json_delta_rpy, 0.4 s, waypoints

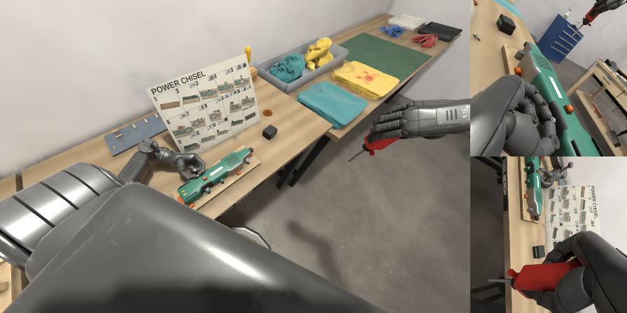R 469 -210 268, 42 17 -89, -37 93 0, 29, tips 15 24 124, 21 68 125, 5 69 126, -13 69 121, -27 64 110. L 226 263 48, -47 -85 -26, -87 48 0, 0, tips 18 -36 106, 19 -54 108, 6 -44 68, -10 -41 61, -21 -40 55. Base. Head 26 57. Camera 54 30 592, 48 23 -84, 43 -90 0

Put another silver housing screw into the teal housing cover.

{"right": {"position": {"x": 0.2, "y": 0.6, "z": 0.8}, "rotation": {"roll": 0.0, "pitch": 0.0, "yaw": 0.5}, "grip": 0.15, "thumb": {"thumb_x": 2.0, "thumb_y": 37.0, "thumb_z": -15.0}, "index": {"index_x": -0.9, "index_y": -21.8, "index_z": -7.8}, "middle": {"middle_x": -0.9, "middle_y": -11.9, "middle_z": -5.2}, "ring": {"ring_x": 0.3, "ring_y": -3.8, "ring_z": -0.9}, "little": {"little_x": 0.3, "little_y": -0.3, "little_z": -0.1}}, "left": {"position": {"x": 0.0, "y": 0.0, "z": -2.0}, "rotation": {"roll": 0.9, "pitch": -0.4, "yaw": 0.1}, "grip": 0.01, "thumb": {"thumb_x": -0.3, "thumb_y": -1.8, "thumb_z": -1.7}, "index": {"index_x": 0.9, "index_y": 2.4, "index_z": -1.3}, "middle": {"middle_x": 0.0, "middle_y": 0.0, "middle_z": 0.4}, "ring": {"ring_x": 0.0, "ring_y": 0.0, "ring_z": 0.8}, "little": {"little_x": 0.1, "little_y": 0.0, "little_z": 0.0}}, "base": {"forward": 0.1, "left": -0.1, "turn_left": 0.0}, "head": {"pan": -0.2, "tilt": -0.1}}
